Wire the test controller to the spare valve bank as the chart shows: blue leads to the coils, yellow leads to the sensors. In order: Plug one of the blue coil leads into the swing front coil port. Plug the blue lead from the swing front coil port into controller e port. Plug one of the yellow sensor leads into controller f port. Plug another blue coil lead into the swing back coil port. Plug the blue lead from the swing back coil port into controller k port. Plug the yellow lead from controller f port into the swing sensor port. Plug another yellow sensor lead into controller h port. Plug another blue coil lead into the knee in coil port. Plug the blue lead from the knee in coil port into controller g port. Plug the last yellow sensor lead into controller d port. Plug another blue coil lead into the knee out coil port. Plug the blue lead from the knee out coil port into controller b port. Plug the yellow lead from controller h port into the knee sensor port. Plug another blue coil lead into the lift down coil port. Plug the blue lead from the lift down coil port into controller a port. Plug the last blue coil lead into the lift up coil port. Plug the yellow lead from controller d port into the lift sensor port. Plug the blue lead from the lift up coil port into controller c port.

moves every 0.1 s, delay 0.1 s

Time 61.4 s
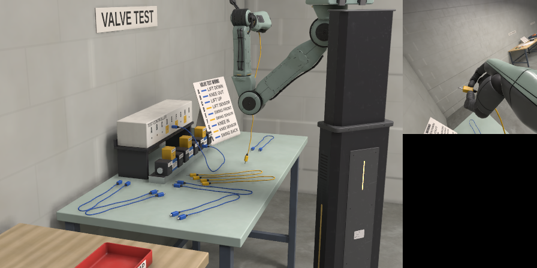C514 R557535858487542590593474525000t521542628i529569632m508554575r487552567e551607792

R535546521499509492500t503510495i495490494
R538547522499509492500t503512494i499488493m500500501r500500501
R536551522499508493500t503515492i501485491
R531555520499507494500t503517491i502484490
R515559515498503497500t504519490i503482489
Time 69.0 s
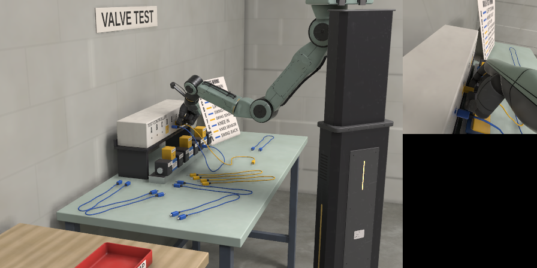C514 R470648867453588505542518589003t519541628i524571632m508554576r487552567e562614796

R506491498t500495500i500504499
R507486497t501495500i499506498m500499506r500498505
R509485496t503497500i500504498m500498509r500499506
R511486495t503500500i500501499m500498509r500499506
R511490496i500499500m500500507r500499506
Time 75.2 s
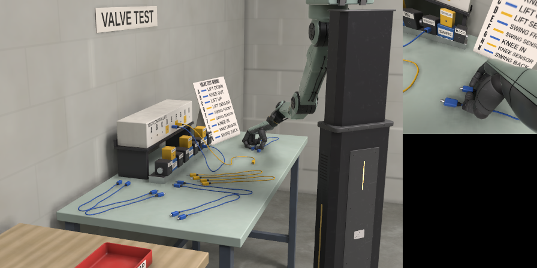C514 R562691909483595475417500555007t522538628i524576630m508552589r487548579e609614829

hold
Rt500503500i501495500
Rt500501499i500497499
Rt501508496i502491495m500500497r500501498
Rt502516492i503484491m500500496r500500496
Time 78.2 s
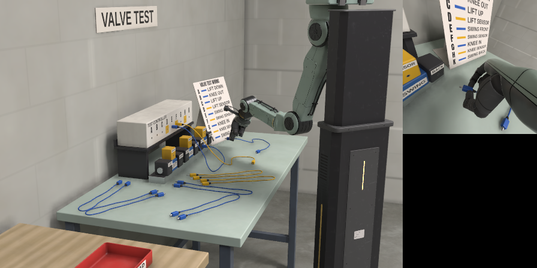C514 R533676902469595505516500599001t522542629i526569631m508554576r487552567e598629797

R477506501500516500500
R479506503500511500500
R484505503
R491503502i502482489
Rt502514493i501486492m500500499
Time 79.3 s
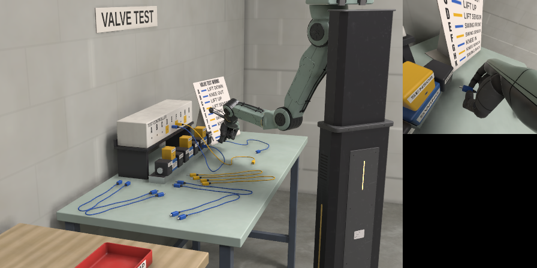C514 R522679904470595512536500593001t523542629i524569632m508554575r487552567e588625801

R494500502500503499500
R488499503499506499500
R487498503500506500500t501510495i502490494m500500501
R490499503500505500500t501509496i502490495
R495499501
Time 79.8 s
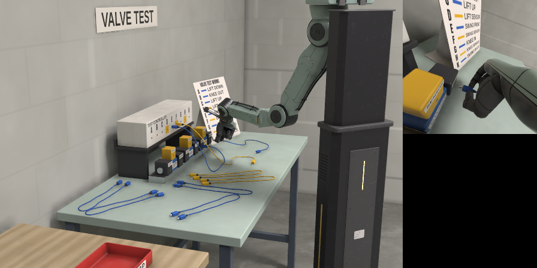C514 R518679905472595514544500590001t523542629i524569632m508554575r487552567e583622804

hold
R500500500
hold
hold
hold
R499500500501500501500
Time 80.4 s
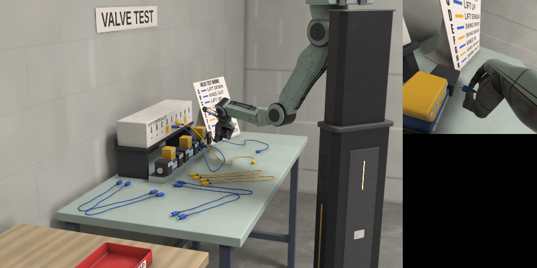C514 R517679905472595514545500589001t523542629i524569632m508554576r487552567e581621805

R497500501501500502500
R496500502
R494499503
R493500502
R494500502
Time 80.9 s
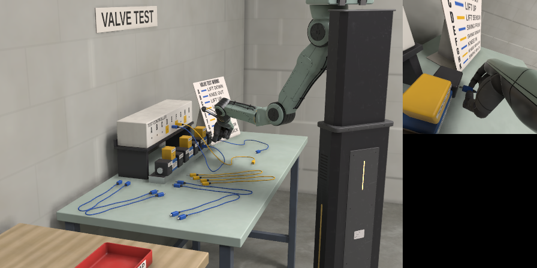C514 R515679906470594515545500589001t523542629i524569632m508554576r487552567e580620806

R496499501
Rt501511495i502489494
Rt502513494i503487493
Rt502515493i503485491
Rt503516492i503483490
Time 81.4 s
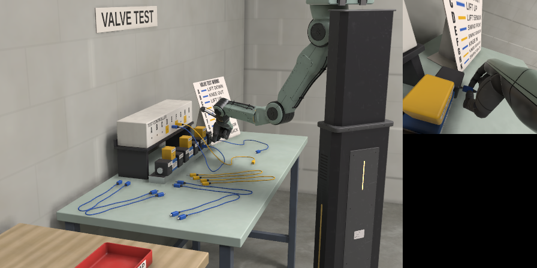C514 R514679906470594515545500589001t522542629i525570632m508554576r487552567e579620806

Rt503518490i503482488
Rt503519490i504481488
hold
R497499501
R496500501501499502500
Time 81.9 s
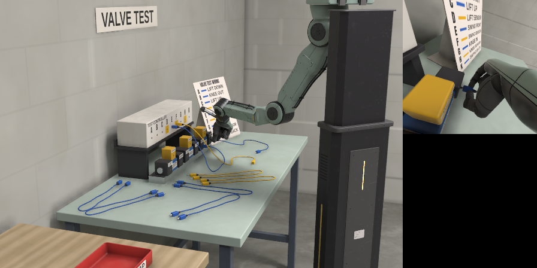C514 R514679906470594515545500589001t522542629i525570632m508554576r487552567e579620806

R494500502502499504500
R492499501
R490498500
R490499500
R491500501
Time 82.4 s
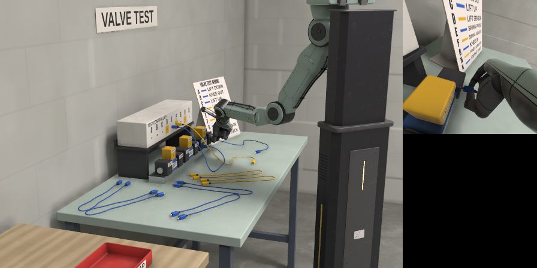C514 R513679907467593516545501589000t520543628i525570632m508554576r487552567e580620806

R493499502
R493499503
R493498503t508518490
R493496503
R494496501
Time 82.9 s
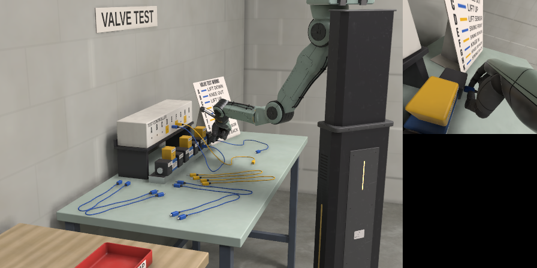C514 R511679907467593516544501590000t519543628i525570632m508554576r487552567e579619807

R493497500
R493498501
R492499502
hold
hold
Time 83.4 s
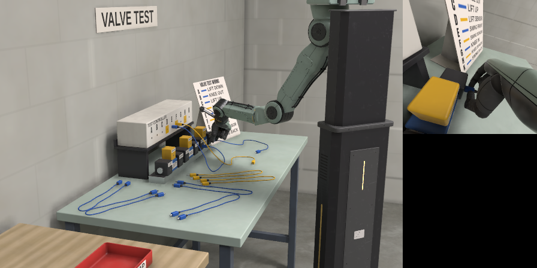C514 R511679907467593516545500589000t519543628i525570632m508554576r487552567e578619807

hold
R497499501t504509496i502489495
R501500500t500501500i500499500
R502500500t500499500i500501500
hold
R502499499t500499500i500501500
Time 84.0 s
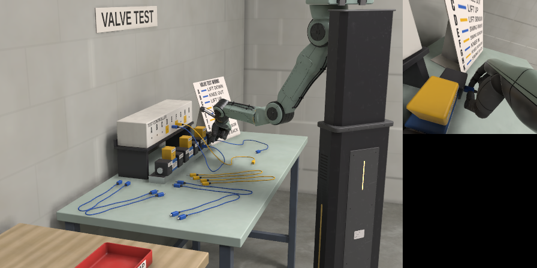C514 R511679907467593516544500590002t519542628i525571632m508554576r487552567e579620806

R504496498t500499500
R506491497t500495500i499505499m500500501r500500501
R506486495t501493501i498508498m500499506r500498506
R508485493t502495500i499506498m500500507r500497508
R509487492t502498500i500502499m500500507r500497508
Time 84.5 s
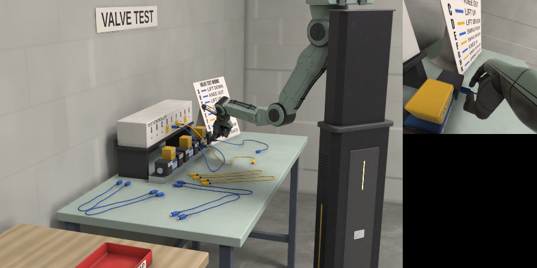C514 R514675906467593516544500590009t520537629i524577631m508554578r487551569e581621804

R509490494i500499500m500500507r500499506
R508494496m500499506r500500504
R504497498
hold
Rm500500501r500500501
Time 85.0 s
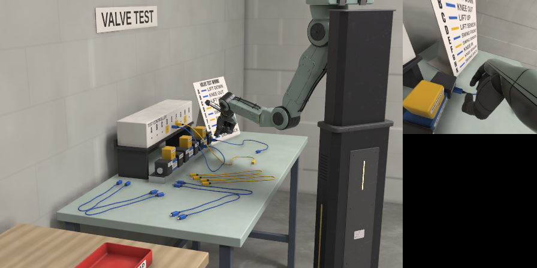C514 R518670903467593516544500590012t522535629i523578631m508553589r487548579e585624801

hold
hold
R506494499500498500500
R513489497500496500500
R525492497500489501500
R533498499500482501500
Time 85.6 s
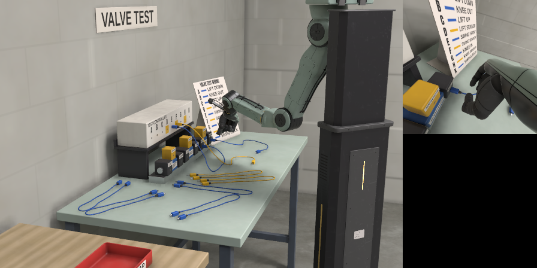C514 R522667902466593514539500592012t522535629i523578631m508553589r487548580e587625800

R534505500500479501500
R531510500500478501500
R530512500500478501500
R529512500500479502500
R529511499500480502500
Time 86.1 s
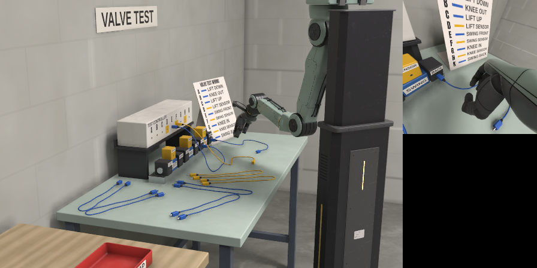C514 R539671901462592499499501600011t522535629i523578631m508553589r487548580e602630794

R530509499500480501500
R532507500500479501500
R534505501500478501500
R535503501500477501500
R538502502499475501500
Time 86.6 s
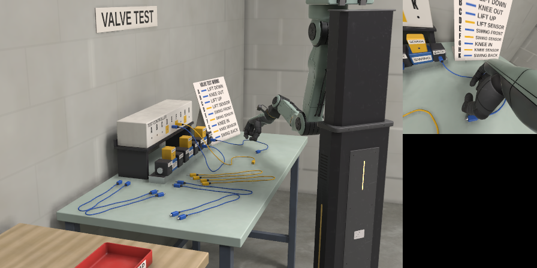C514 R557675900463592484459500591011t522535629i523578631m508553589r487548580e610630798

R539502502499474501500
R533507501499477500500
R524512499499482500500
R511513497499489500500
R502511496499496499500
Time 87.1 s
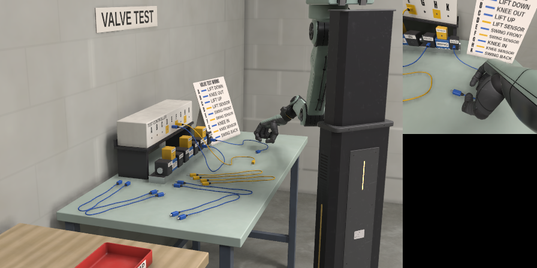C514 R574679899471591470427499568011t522535629i523578631m508553589r487548580e616624813

R499507496499499499500
hold
hold
hold
hold
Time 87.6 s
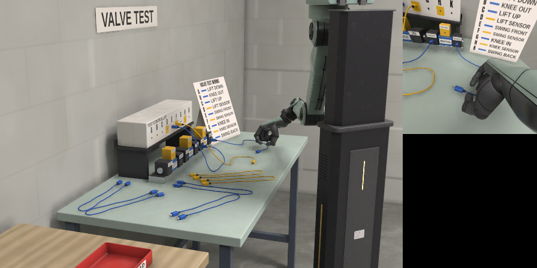C514 R574682898472591468425500566011t522535629i523578631m508553589r487548580e616624814

R494503497500499500500
R489506494
R487509492500498500500
R486511492
R490512494500499500500
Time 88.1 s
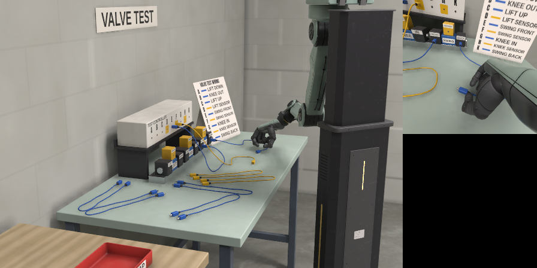C514 R570685895473591467423500564011t522535629i523578631m508553589r487548580e615624813

R494513496500499500500
R497512499
R499510500
R500505500
hold
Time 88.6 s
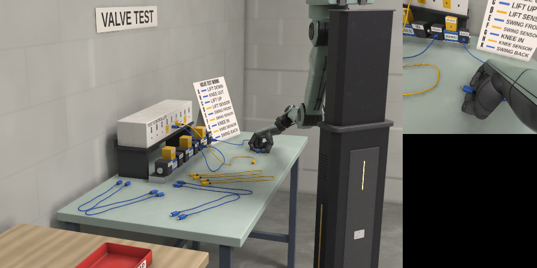C514 R567691894473590467423500564011t522535628i523578630m508553589r487548580e614624813

R500503499
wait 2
Rt500503500i501497500
Rt500504500i501495500
hold
Ri500495501
Rt499502501i500496501
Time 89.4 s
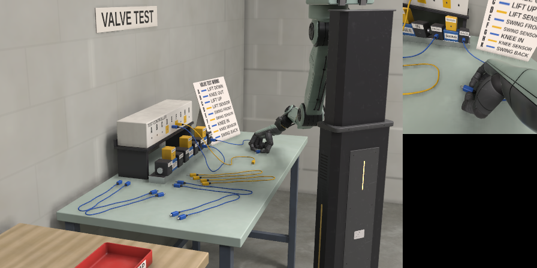C514 R567691894473591467423500564006t523538628i524574630m508553589r487548580e614624813

Ri500495500
Rt499499501i500495500
Rt500501499i501497498r500500499
Rt501509496i502491495m500500497r500500497
Rt501516492i503486491m500499496r500500496
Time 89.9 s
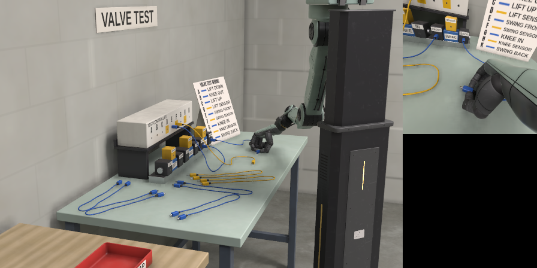C514 R567691894473591467423500564003t523539628i524569631m508553589r487548580e614624813

Rt501517492i503485491r500500496
Rt501518492i503483490m500500496r500500497
Rt502518492m500500496r500500497
Rm500500496r500500497
Rm500500496r500501497
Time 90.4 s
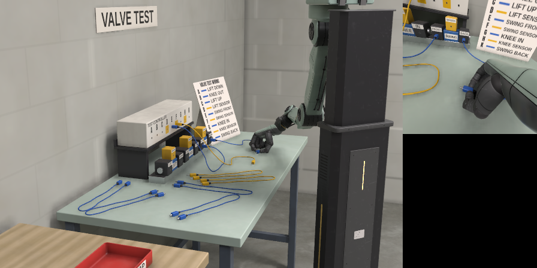C514 R567691894473591467423500564001t523541628i525568630m508552583r487548574e614624813

Rm500500496r500501497
hold
R500498499m500501497r500501497
R499491499500501500500
R492479501500504500500t502515492i503484490m500501498r500501498
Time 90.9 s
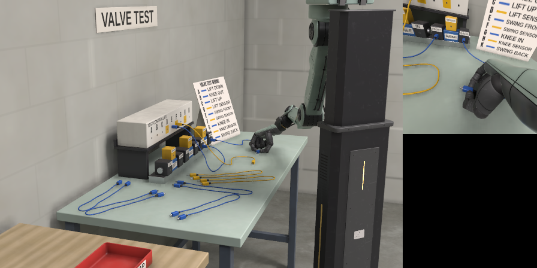C514 R567690894473591467423500564001t523541628i525569631m508553578r487550569e614624813

R482468502500509500500t502511495i502487493m500501498r500501498
R472467501500515500500i503488493r500502499
R462472501500520500500t502513494i503486492
R456477503500523500500t502514493i502485491
R455480503500523501500t502516492i502483490m500500501
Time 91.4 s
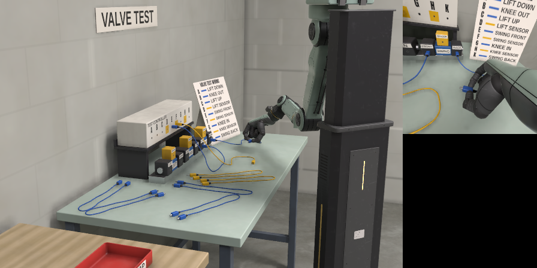C514 R555676895467591474439500579001t523541628i526568631m508554575r487552567e610628804

R456481503501523501500t502517491i501482489
R458480502501522500500t502519491i501481489
R459479502500521500500i503481488
R459477503500521501500
R459476503501521500500
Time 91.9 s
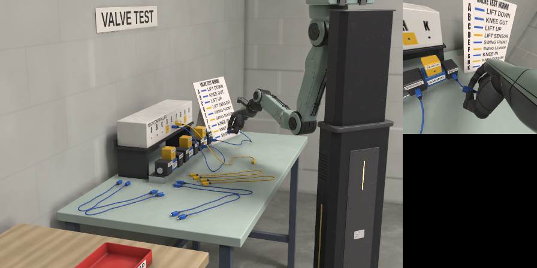C514 R531664898459591490478501598001t521541628i525568632m508554576r487552567e601629798

R459476503501522500500
R459477503500523500500
R457478505500523500500
R457481506500521500500
R461489507500515500500
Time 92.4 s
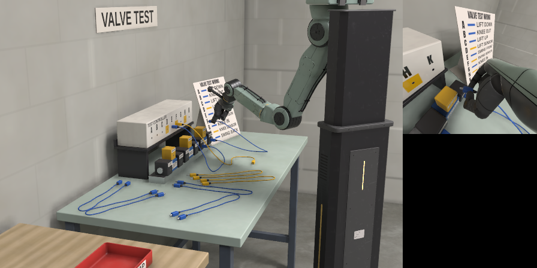C514 R508651901459591509521500598001t521541628i524568632m508554576r487552567e584623803

R467495508500509500500t505519490
R477499507500505500500
R487501504
R495501501
R499500500t505517492i504483489
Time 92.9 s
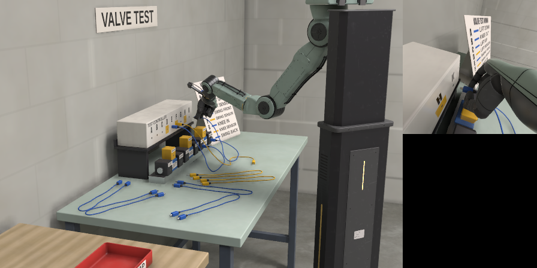C514 R492649905461591516537500593001t521541628i524568632m508554576r487552567e570613809

Rt504512495i503487492m500500499
Rt503509496i502490494r500500499
hold
Rr499500500
hold
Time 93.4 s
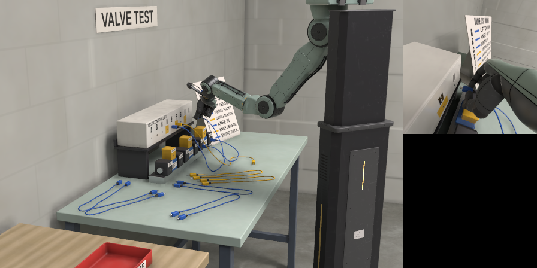C514 R491649905461591516537500593002t523540629i524568631m508554575r487552566e569613809

hold
R496499502500500499500
R492499504499499498500
R491500504
R493500503
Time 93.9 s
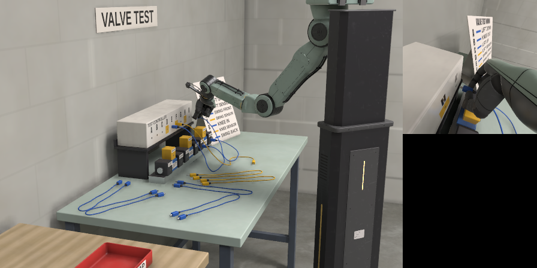C514 R490648905462591515536500593002t523540629i524568631m508554575r486552567e568611810

R494499502
R494499502
Rt502511496i502489494m500500501
Rt503513494i503487492r501499501
Rt503515493i503485491
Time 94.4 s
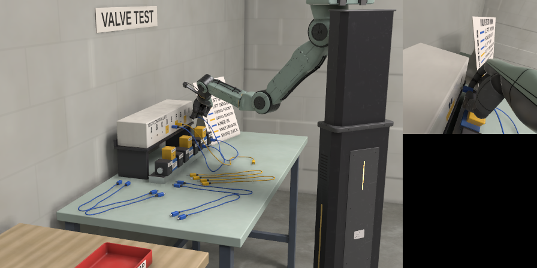C514 R487648907462591515536500593002t523540628i524568631m508554575r486552567e565609812

Rt503516492i503484490
Rt503518491i501482488
Ri501481487
Rt504518491
hold
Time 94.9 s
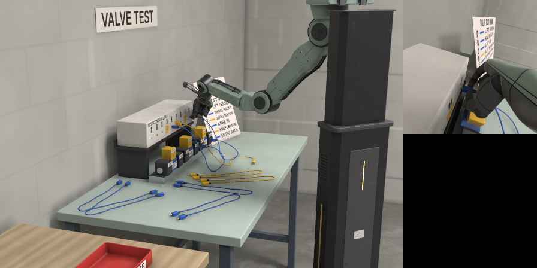C514 R487648907462591515536500593001t522541628i526568631m508554576r487551568e565609812

hold
R497501499501505502500
R495502498502508503500
R492500498501506502500
R491499499
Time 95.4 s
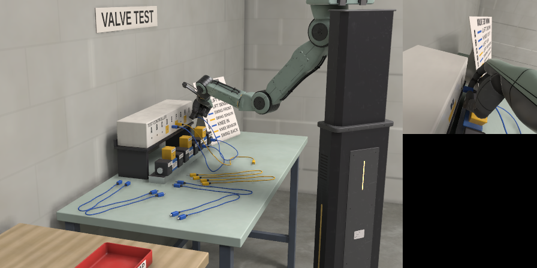C514 R487649906461590518542500591001t522541628i525568631m508554576r487551568e565609811

R491500499
R491501500
R492500502
R493499503
R493498503
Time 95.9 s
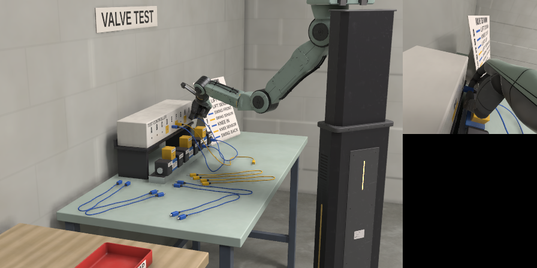C514 R486649906461590519544500590001t521541628i525569631m508554576r487551568e563608811

R494498502
R494497500
R493497499t507518491
R492499499
R492499500
